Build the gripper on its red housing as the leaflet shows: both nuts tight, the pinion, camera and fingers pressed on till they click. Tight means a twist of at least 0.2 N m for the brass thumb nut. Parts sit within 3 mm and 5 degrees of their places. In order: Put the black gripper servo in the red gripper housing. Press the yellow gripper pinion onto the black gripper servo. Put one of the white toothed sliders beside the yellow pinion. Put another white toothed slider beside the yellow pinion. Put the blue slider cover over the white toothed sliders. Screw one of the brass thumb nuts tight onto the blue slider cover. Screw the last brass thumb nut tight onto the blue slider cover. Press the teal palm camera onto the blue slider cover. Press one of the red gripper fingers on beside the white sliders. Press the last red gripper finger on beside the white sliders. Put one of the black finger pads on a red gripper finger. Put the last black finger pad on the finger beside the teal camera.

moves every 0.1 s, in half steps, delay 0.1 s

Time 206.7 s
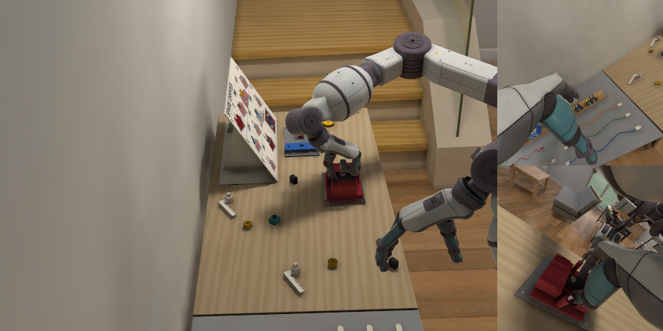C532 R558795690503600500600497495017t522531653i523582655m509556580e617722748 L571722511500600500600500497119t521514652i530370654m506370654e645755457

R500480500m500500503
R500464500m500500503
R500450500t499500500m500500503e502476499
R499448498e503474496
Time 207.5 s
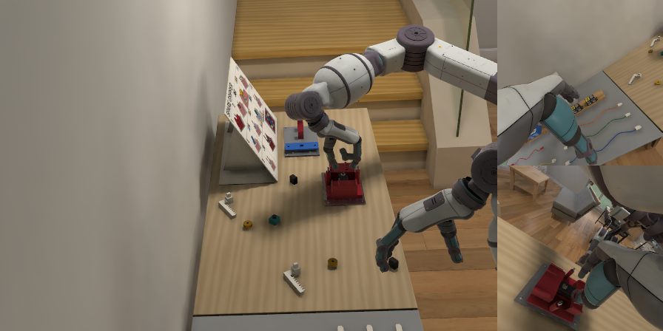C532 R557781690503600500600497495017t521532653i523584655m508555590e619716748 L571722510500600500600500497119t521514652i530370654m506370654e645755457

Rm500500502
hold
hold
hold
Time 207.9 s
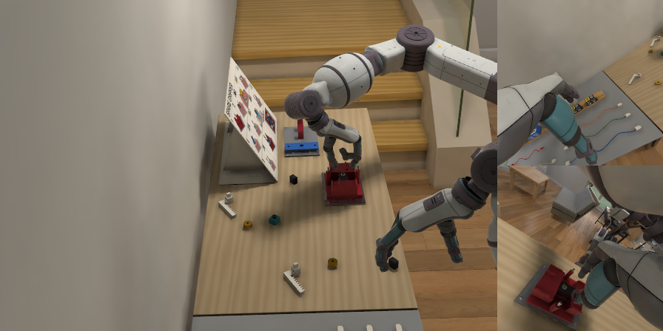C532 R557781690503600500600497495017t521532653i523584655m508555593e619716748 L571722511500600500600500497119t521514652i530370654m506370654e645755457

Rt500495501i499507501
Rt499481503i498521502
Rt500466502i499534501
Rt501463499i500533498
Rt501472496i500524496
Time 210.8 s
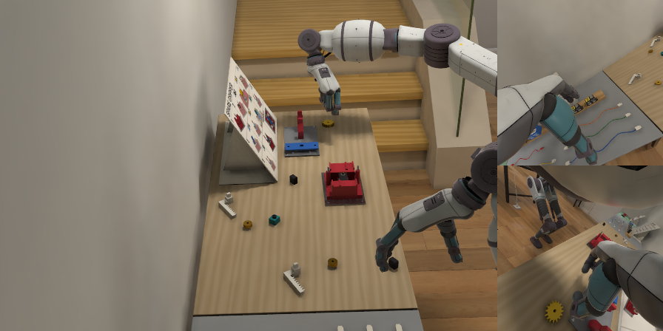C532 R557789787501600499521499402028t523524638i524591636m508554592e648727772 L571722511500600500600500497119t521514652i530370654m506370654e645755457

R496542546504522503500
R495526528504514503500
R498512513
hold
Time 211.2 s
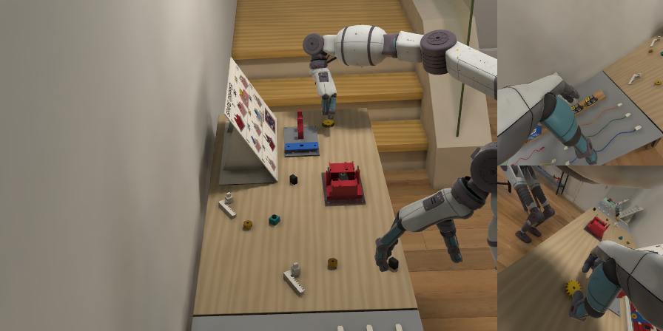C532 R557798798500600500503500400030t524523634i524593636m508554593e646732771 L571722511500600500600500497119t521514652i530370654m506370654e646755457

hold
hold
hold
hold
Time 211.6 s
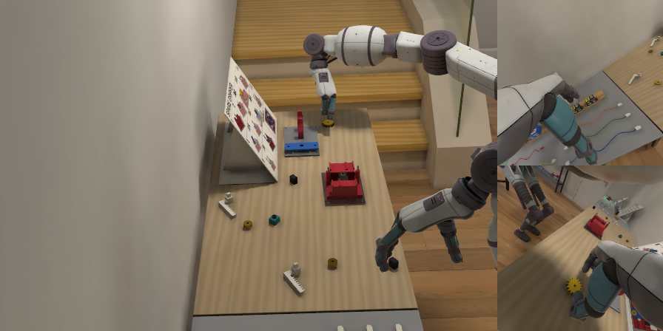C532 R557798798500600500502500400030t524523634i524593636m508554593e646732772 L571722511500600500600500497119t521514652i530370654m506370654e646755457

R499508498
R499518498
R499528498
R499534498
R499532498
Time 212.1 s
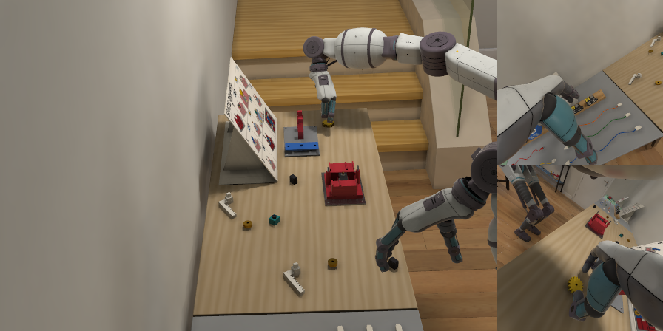C532 R557802798500600500503500400030t524523634i524593636m508554593e646734771 L571722511500600500600500497119t521514652i530370654m506370654e646755457

R499526498
R500516500
R502510499t500501499i500499499
R502506499t500504499i500496499
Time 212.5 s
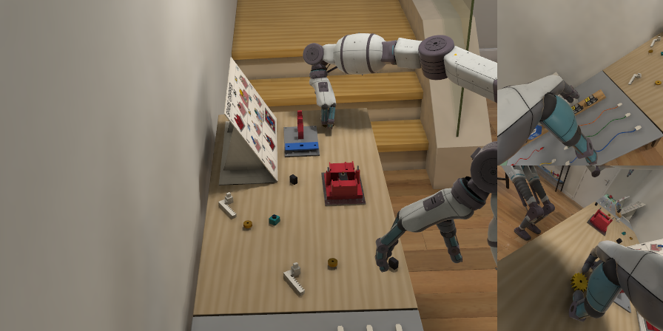C532 R556808798500600500503500400030t524523634i524593636m508554593e645736771 L571722511500600500600500497119t521514652i530370654m506370654e646755457

R500504500t500504499
Ri500495500
Rt500504500i501495500
Ri501495500
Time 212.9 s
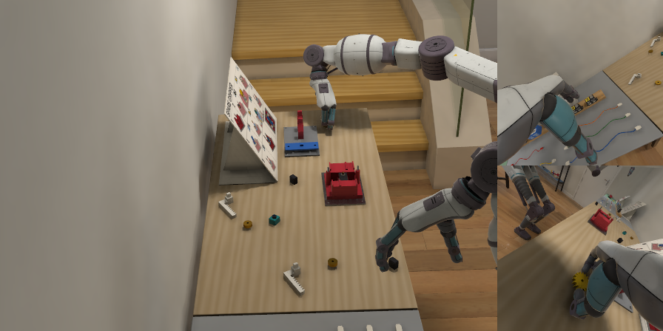C532 R557809798500600500503500400024t524527633i525589635m508554593e645737771 L571722511500600500600500497119t521514652i530370654m506370654e646755457

R500500500t500501500i500499499
Rt501503499i501497498m500500497
Rt501506498i501494497m500499496
hold
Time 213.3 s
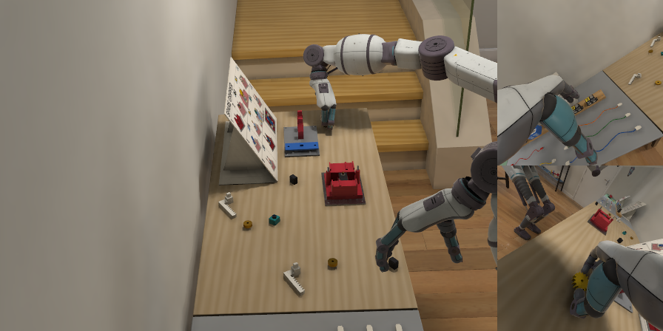C532 R557809798500600500503500400022t524528633i525587635m508554592e645737771 L571722511500600500600500497119t521514652i530370654m506370654e646755457

Rt501507498i501493498m500500496
Rm501500496
R500494500m501500496
R501488497m500500496
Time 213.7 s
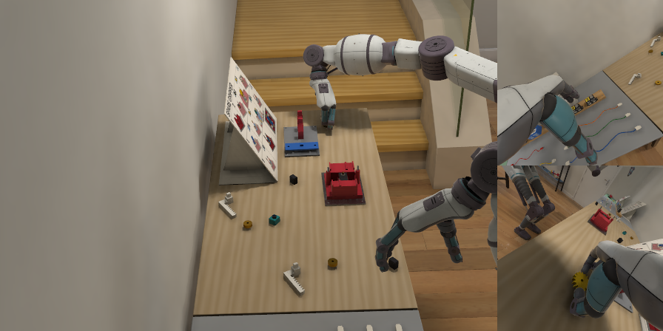C532 R557809798500600500503500400021t524529633i526587635m508554587e645737771 L571722511500600500600500497119t521514652i530370654m506370654e646755457

R501476486
R500468470m500500496e518476513
R499460445500498500500
R503458423m500501497
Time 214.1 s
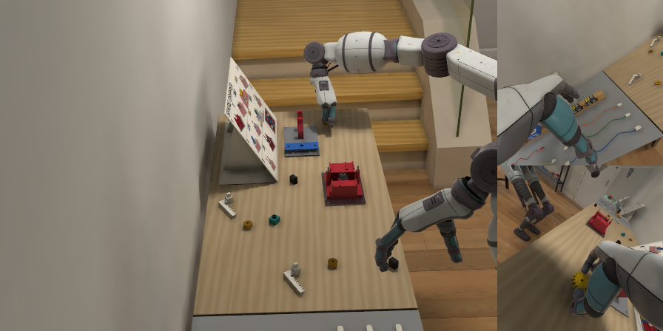C532 R556804795500600500503500400021t525529633i526587635m509554583e648734773 L571722511500600500600500497119t521514652i530370654m506370654e645755457

R503460407500498500500
R504464397497496499500e534482516
R502468392497496499500m500501499e524480510
R499470391497496499500
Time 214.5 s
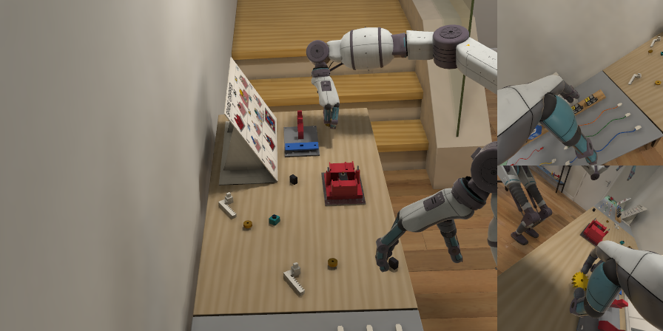C532 R557796775500600501505501400021t525529633i526587635m509555580e657729777 L571722511500600500600500497119t521514652i530370654m506370654e645755457

R499472391
R498476394497498499500e503490498
R497480392498496501500e494490497
R498484389498496501500e493490495
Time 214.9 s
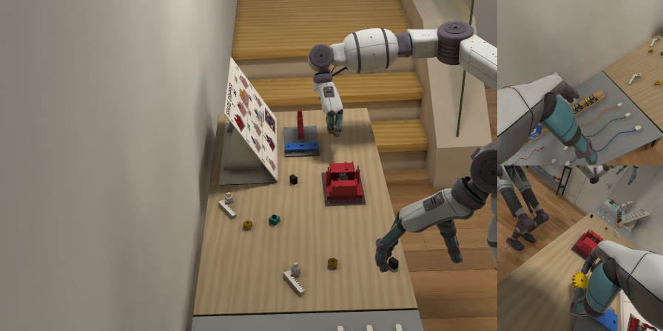C532 R557790751501600501507501400022t525529633i526587635m509556579e660727778 L571722511500600500600500497119t521514652i530370654m506370654e645755457

R500494388497496499500e484494493
R500498388497496499500e481492490
R501502387e478494489
R502500389498498501500e474490487
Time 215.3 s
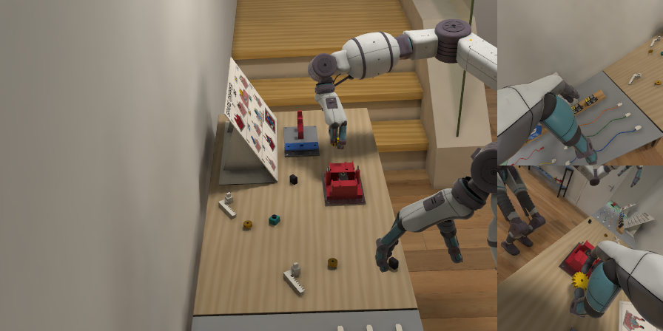C532 R557788727501600502510502401022t525529633i526587635m509556579e656724776 L571722511500600500600500497119t521514652i530370654m506370654e645755457

R503500393498496501500
R502502401
R499508420497498499500
R499512441e476494486
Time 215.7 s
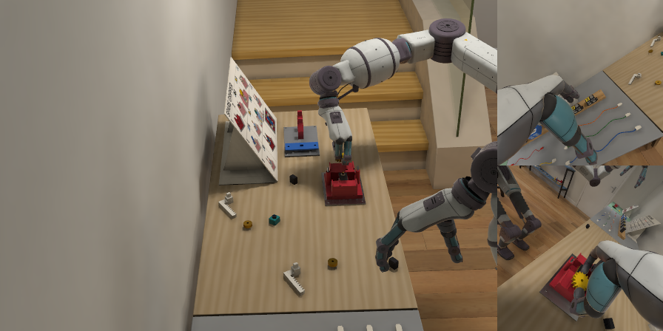C532 R557788704501600502512502401022t525529633i526587635m509556579e650723773 L571722510500600500600500497119t521514652i530370654m506370654e645755457

R499514466498498501500
R499510487
R499504498
R500502500
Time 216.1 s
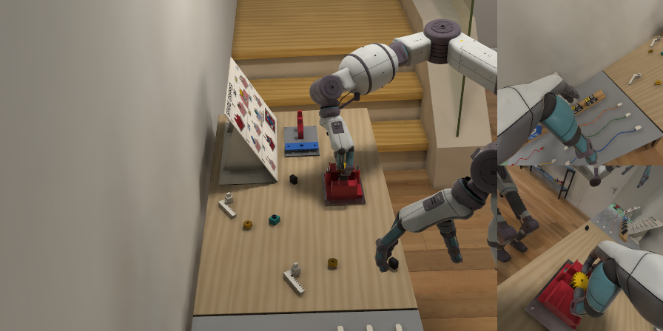C532 R557790695501600502513501401022t525529633i526587635m509556579e646722771 L571722510500600500600500497119t521514652i530370654m506370654e645755457

hold
hold
hold
R497504499
R497508499500498500500
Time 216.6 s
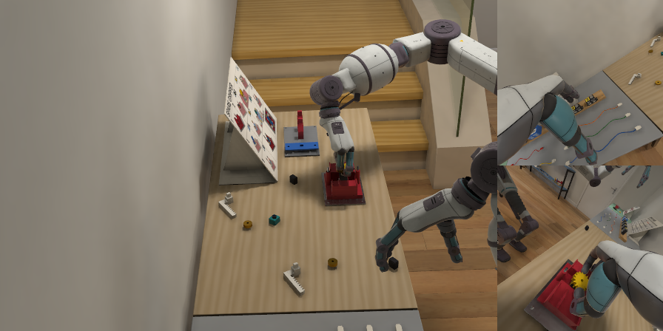C532 R557790695500600501513501401022t525529633i526587635m509556579e647722771 L571722511500600500600500497119t521514652i530370654m506370654e645755457

R500510500
R502510499
R502510499502500499500
R500508500
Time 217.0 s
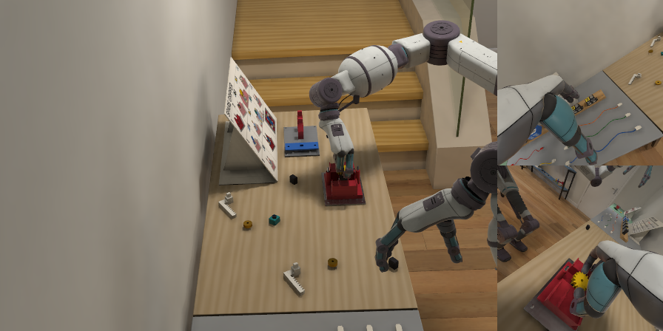C532 R557792695500600501514501401022t525529633i526587635m509556579e646723771 L571722511500600500600500497119t521514652i530370654m506370654e645755457

R500510500
R499514498
R499510498
R500510500
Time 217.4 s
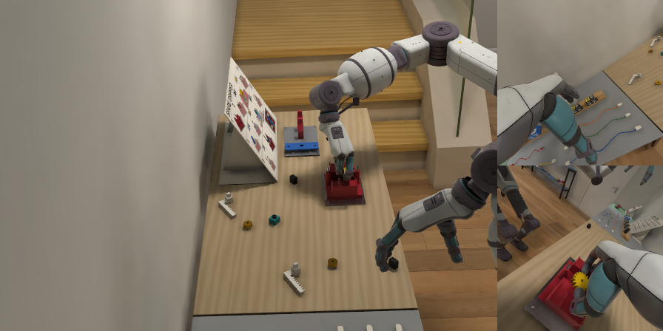C532 R557794695501600502514502401022t525529633i526587635m509556579e645724770 L571722511500600500600500497119t521514652i530370654m506370654e645755457

R502514499
R502516499
R498500501
R500500500
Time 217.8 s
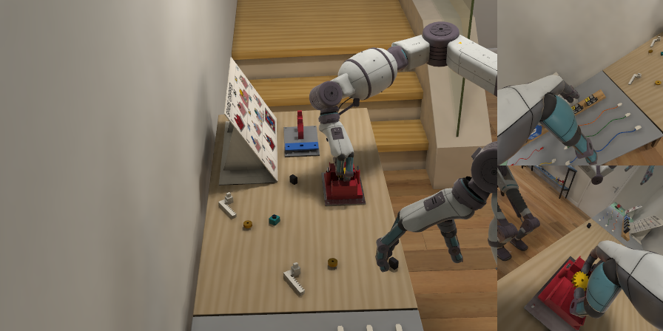C532 R557795695500600502514502401022t525529633i526587634m509556579e645724771 L571722511500600500600500497119t521514652i530370654m506370654e645755457

hold
hold
hold
hold
Rt500506498i501494499
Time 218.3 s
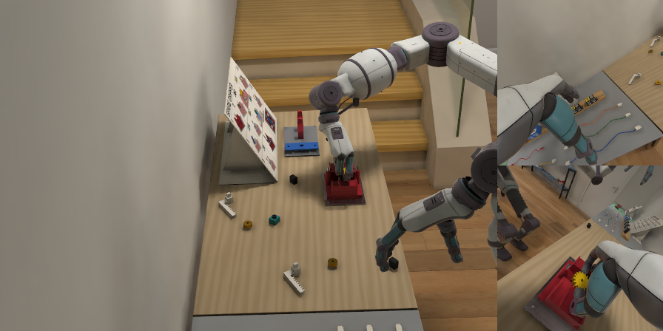C532 R557795695501600502514502401022t524529633i525587635m509556579e645724771 L571722511500600500600500497119t521514652i530370654m506370654e645755457

R502504499t500502499i500497500
Rt500499500i500501500
hold
Rt500499500
Rt500499500i500501500
Rt500497500i499503500
Rt500494502i499505502m500499503
Rt500494502m500499507
Rt500497501m500500507
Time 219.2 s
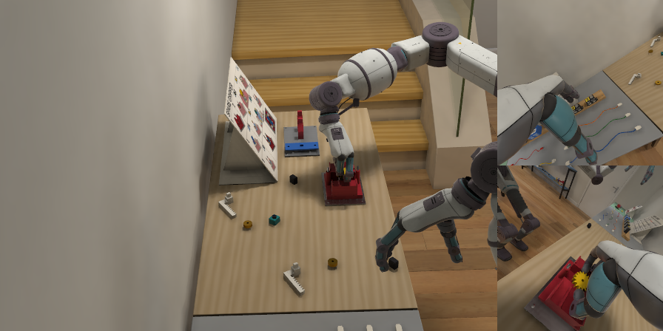C532 R557795695501600502514502401027t524525633i525590635m509556580e645725771 L571722511500600500600500497119t521514652i530370654m506370654e645755457

R500500500t499500500i499503501m500500508
R497488499t500501500i499503501m500500507
R497474499t500501500i499503501
R500466500i500501500m500500503
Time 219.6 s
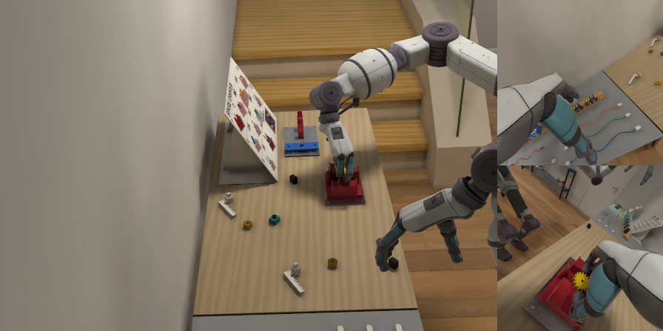C532 R557794695501600502514502401031t524522634i524593636m509555590e645724771 L571722511500600500600500497119t521514652i530370654m506370654e645755457

R503468501i500499500
R500480500
R500494500
hold
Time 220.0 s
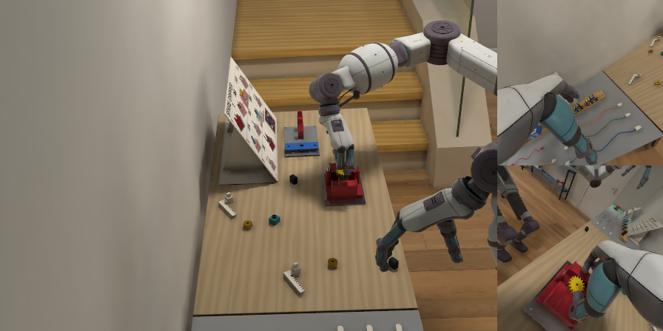C532 R557788695501600502514502401031t524523635i524594637m509555592e646723771 L571722511500600500600500497119t521514652i530370654m506370654e645755457

hold
hold
Rt500498504i499504505
Rt500489514i497515515
Rt502475518i498528516
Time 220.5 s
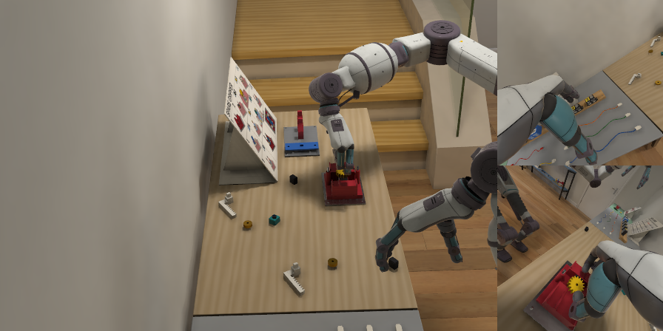C532 R557788695501600502514502401032t524522635i524594638m509555592e646723771 L571722511500600500600500497119t521514652i530370654m506370654e645755457

Rt501468512i499526510
Rt498477504i501519501
Rt496489500
Rt497495499i500503499
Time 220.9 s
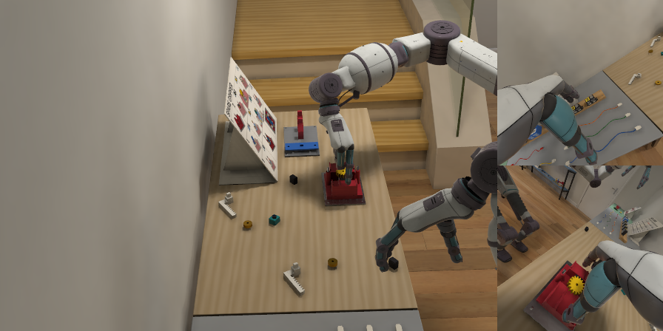C532 R557788695501600502514502401079t525491653i521626654m509555592e646723771 L571722511500600500600500497119t521514652i530370654m506370654e645755457

hold
Rt500501500i500497501
R497494495t500505501i500490502
R492488486500498500500t500509501i500487502e488486491
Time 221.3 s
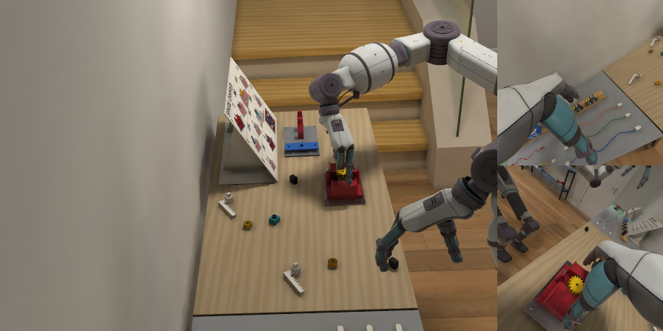C532 R557788695501600502514502401084t522487652i522629653m509555592e646723771 L571722511500600500600500497119t521514652i530370654m506370654e645755457

R485476469500496500500t500510501i500487501
R477462451500496500500t499511500i499489500
R471450436500494500500t499511500i499489500
R465442425500492500500t500511500i500489500e442468452
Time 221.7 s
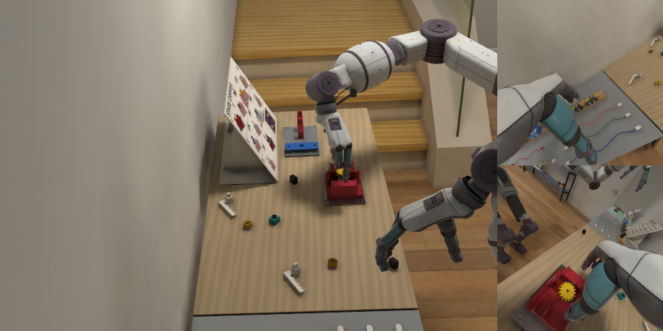C532 R554783689501600502516501401064t522499653i522612655m509555592e641720767 L571722511500600500600500497119t521514652i530370654m506370654e646755457

R461444417498492501500t500511500i500490500e438466445
R459454413498492501500t500511500i500490500e438474443
R459470410500492500500t500510500i501490500e435478436
R461484409500492500500t500510500i501489500e435486433
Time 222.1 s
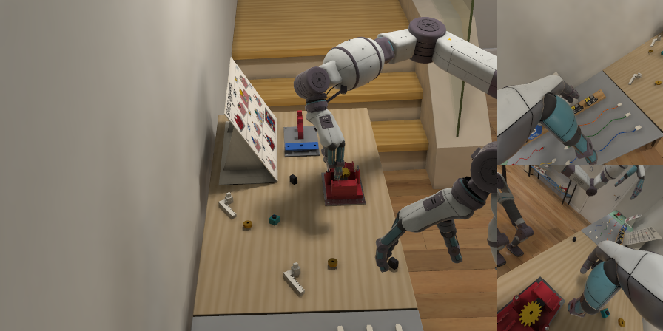C532 R545771671501600501522501403044t521512653i521599655m509555592e628714756 L571722510500600500600500497119t521514652i530370654m506370654e645755457

R461492405498492501500t500510500i501489500e436494430
R458500404498492501500t500510500i500494500e438494425
R455500402499492503500t500510500i500496500e439496419
R455502402499492503500t500501499i501495499e442500416
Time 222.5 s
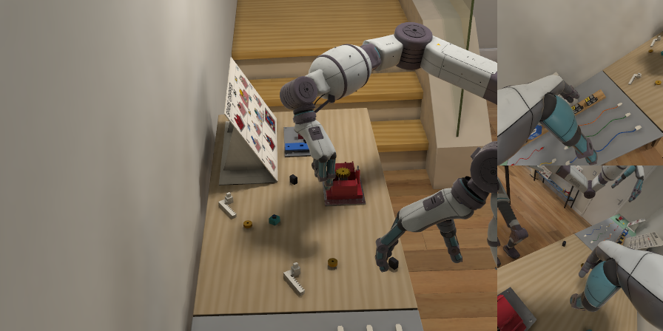C532 R536769650501600501528500404026t521524653i522587655m509555592e613711740 L571722511500600500600500497119t521514652i530370654m506370654e645755457

R456506405498492501500t500504499i501491498m500500497e445504414
R458510409498492501500t500501500i500499500m500500501e450510414
R460524412499492503500t500501500i500501500m500500501e451518413
R461540414501492502500t500504500i500498500m500499500e458526411
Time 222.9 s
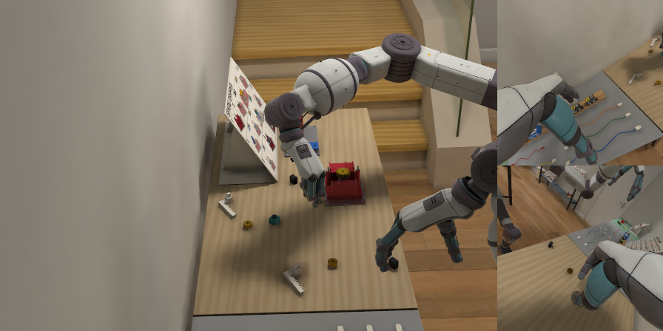C532 R526770629501600500535500406017t521530653i523580654m509555591e600712720 L571722511500600500600500497119t521514652i530370654m506370654e645755457

R462554416501492502500t500502500i500502500m500500501e458534409
R464566419499492503500t500503500i500499500m499500500e466542414
R467566429499494503500t500500501i499504501m500500501e471542420
R473558439499494503500t500499500e478538428
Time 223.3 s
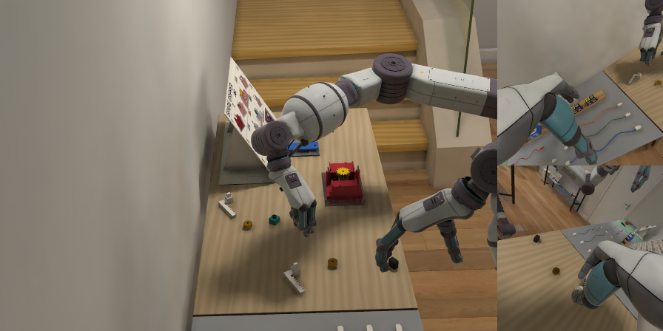C532 R518781611501600500541500409016t522532653i523582654m509554593e591720700 L571722511500600500600500497119t521514652i530370654m506370654e645755457

R482548455t500499500e484538447
R488530470499498503500i500501500e489536467
R494516485e495526487
hold
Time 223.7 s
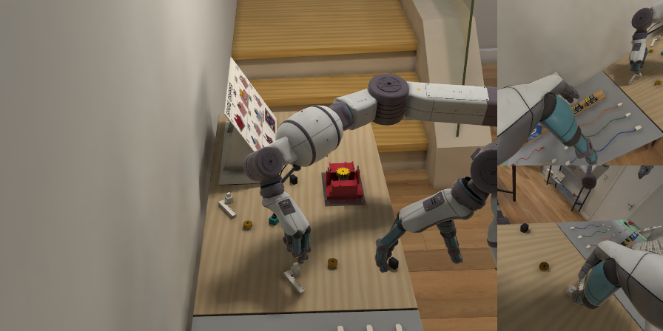C532 R514791600501600500543499410017t521531653i523585655m509554593e587728687 L571722510500600500600500497119t521514652i530370654m506370654e645755457

R498500501
hold
hold
R500506500
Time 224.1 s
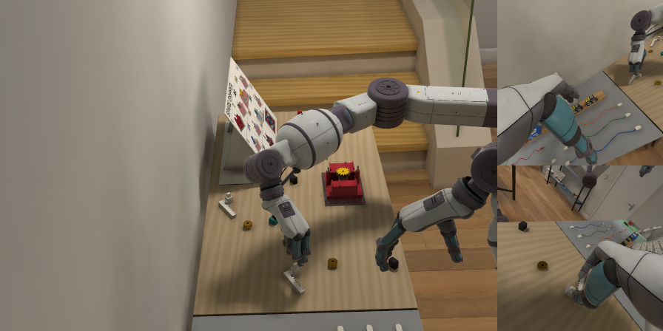C532 R513792599500600500544500410017t521531653i523585655m509554593e587729686 L571722511500600500600500497119t521514652i530370654m506370654e645755457

R499516503
R499528503
R500536500
R502536499
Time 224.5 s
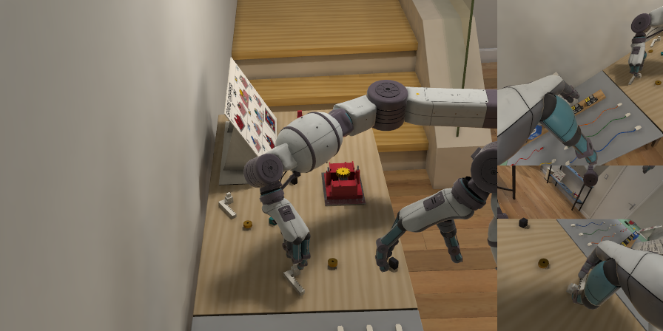C532 R513796600500600500543500410017t521531653i523585655m509554593e587731686 L571722511500600500600500497119t521514652i530370654m506370654e645755457

R500528500i500499500
R499520503t500503500i500496500
R500516500t500505500i501494500
R500510500i501494500
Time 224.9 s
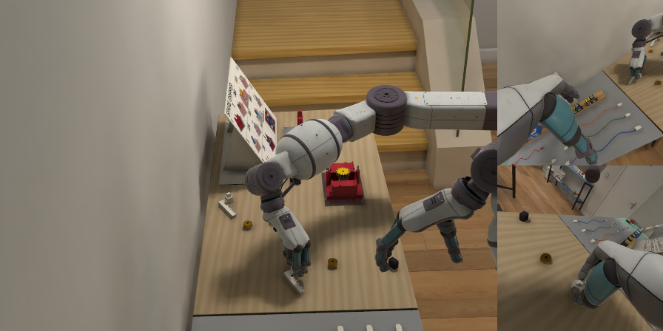C532 R513802600500600500543500410015t522533653i523583655m509554593e586735686 L571722511500600500600500497119t521514652i530370654m506370654e645755457

Rt500504500i501494500
Rt500503500i501495500
Rt500503500i501495500
Rt499504500i500495500
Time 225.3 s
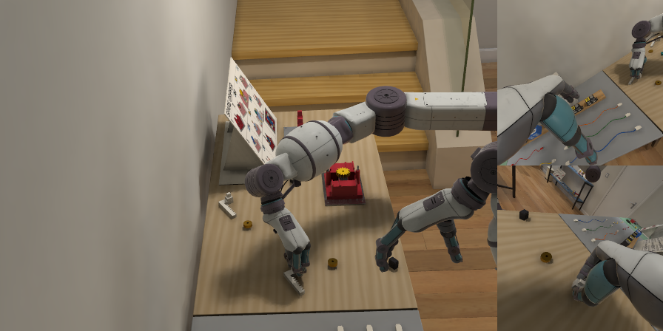C532 R513803600500600500543500410007t522538653i524575655m509554593e586736686 L571722511500600500600500497119t521514652i530370654m506370654e645755457

Rt500501500i500499500
Rt500505499i500494498m500500499
Rt501511497i502488496m500500496
Rt502516495i503484494
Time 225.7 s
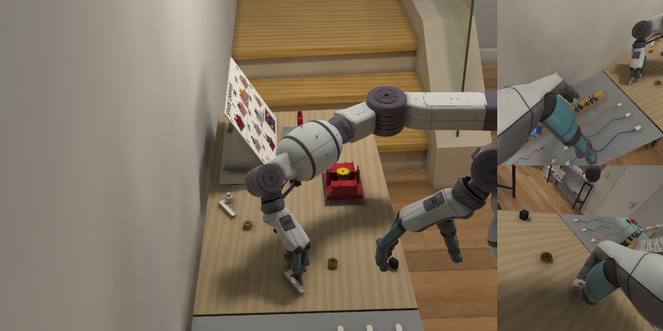C532 R513802600500600500543500410005t521539653i524573655m509554592e586736686 L571722511500600500600500497119t521514652i530370654m506370654e645755457

R500496500m500500496e498490497
R500488500t502516495i502484494m500500496
R507476505i502484495m500500496
R517462514500502500500m500500496
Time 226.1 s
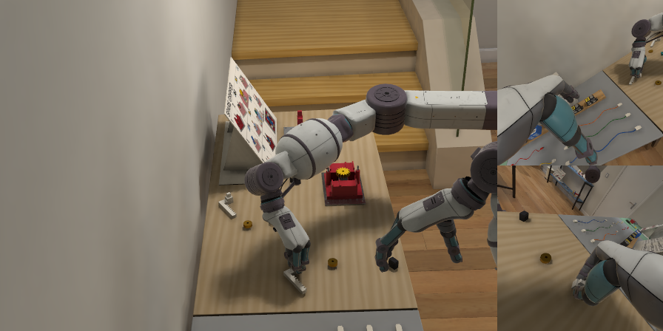C532 R513801600500600500543500410003t521540653i524572654m509554587e586735686 L571722510500600500600500497119t521514652i530370654m506370654e645755457

R531446526500506500500m500500496
R544432537500508500500e520452578
R555426550499510498500m500500496e531444593
R564424554499512498500e539444599
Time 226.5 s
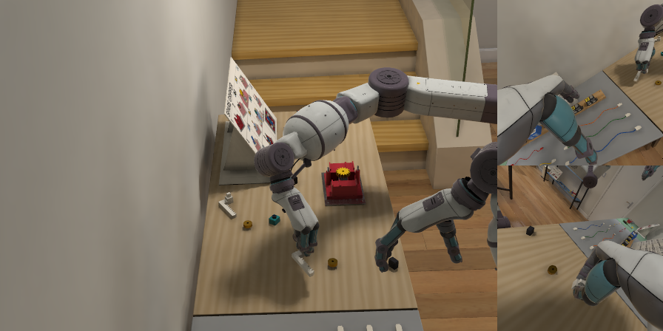C532 R521788606499600500539500408003t521540653i524572655m509554582e590727698 L571722511500600500600500497119t521514652i530370654m506370654e645755457

R567430559499512498500e544454599
R567434563499512498500m500501498e551458600
R569448571501512497500e556466597
R570460576501512497500e560476595
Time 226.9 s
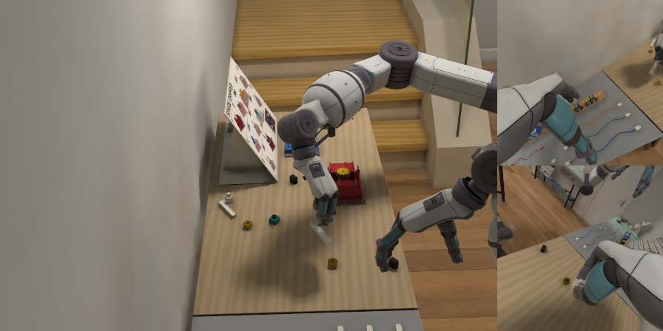C532 R536774619499600500530501405003t521540653i524572655m509555579e599716720 L571722511500600500600500497119t521514652i530370654m506370654e646755457

R569476583498512497500e569486599
R568488593498512497500e576492600
R559498602501512497500e577502594
R547500605501512497500e578510587
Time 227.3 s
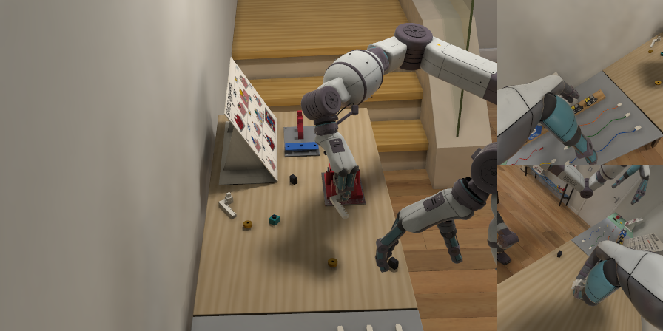C532 R551769638500600500521500402003t521540653i524572655m509555579e615712742 L571722511500600500600500497119t521514652i530370654m506370654e645756457

R536500610499512498500e579514580
R527500615499512498500e579514573
R519504617501512497500e573518562
R511512615501512497500e569520553
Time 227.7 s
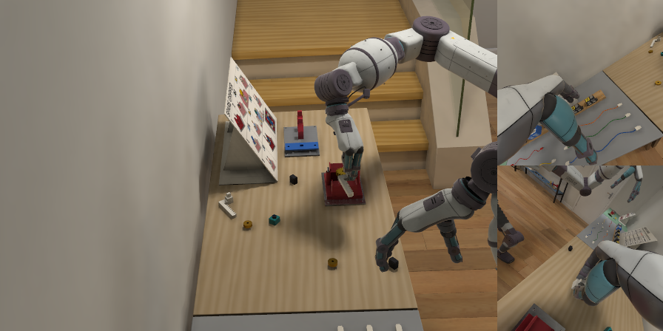C532 R558769662500600499512500401003t521540653i524572655m509555579e633714760 L571722511500600500600500497119t521514652i530370654m506370654e646755457

R503520613501512497500t504516496e562524546
R496526612501512497500e555524538
R492534610502512499500e550522532
R489540604502512499500e545524528
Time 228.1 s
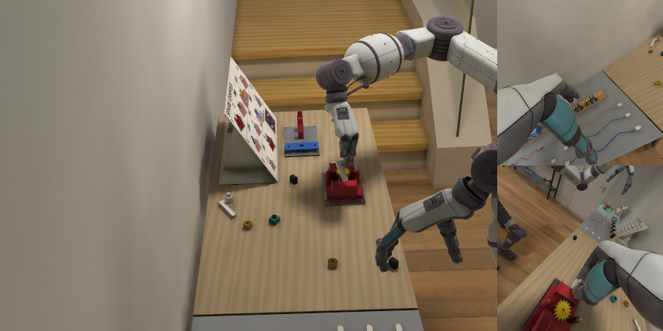C532 R559773687501600499503499400003t521540653i524573655m509555579e647720771 L571722511500600500600500497119t521514652i530370654m506370654e645755457

R490540590502510499500e534520520
R492534568502508499500
R494524542
R497518520503502501500
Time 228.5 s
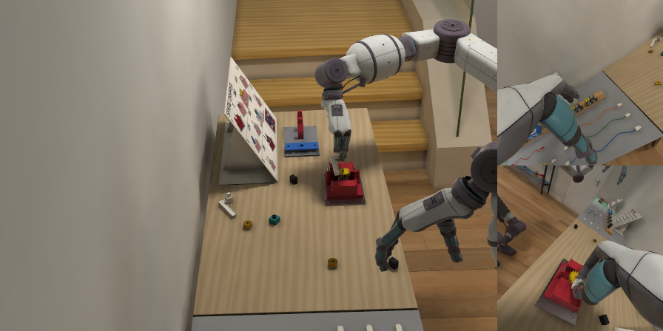C532 R557781705501600499495499400003t522540653i524573655m509555579e655724776 L571722511500600500600500497119t521514652i530370654m506370654e645755457

R499510507
hold
hold
hold
R499502503498504501500
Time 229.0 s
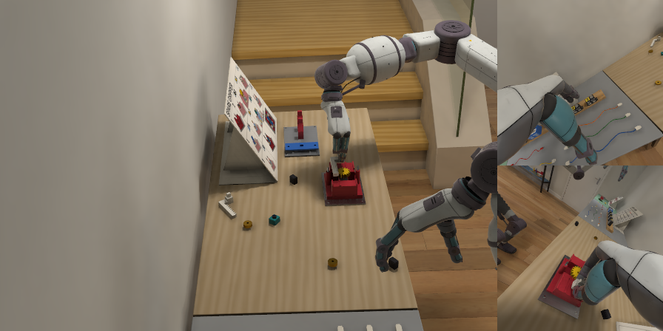C532 R557783707501600500495500400003t522540653i524573655m509555579e656725776 L571722511500600500600500497119t521514652i530370654m506370654e645755457

R498506505496508505500
R500508504496506505500
R501508502
R500510500
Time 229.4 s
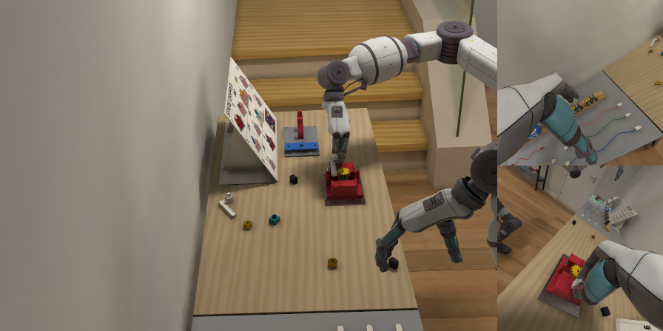C532 R557784707499600498491498400003t522540653i524573655m509555579e658727777 L571722511500600500600500497119t521514652i530370654m506370654e645755457

R500510500
R501506502
R503504501
R504502500
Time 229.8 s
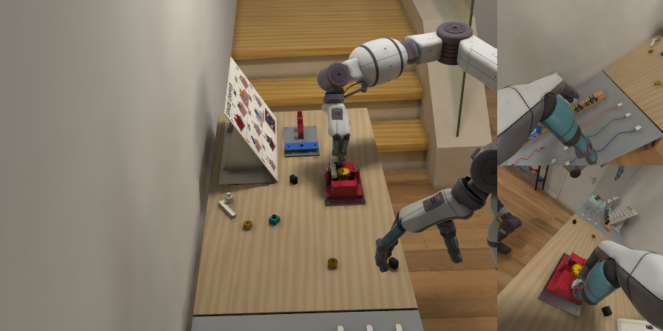C532 R557786707499600498491498400003t522540653i524573655m509555579e658727777 L571722510500600500600500497119t521514652i530370654m506370654e645755457

R504502500
R502506499
R500510500
R500510500
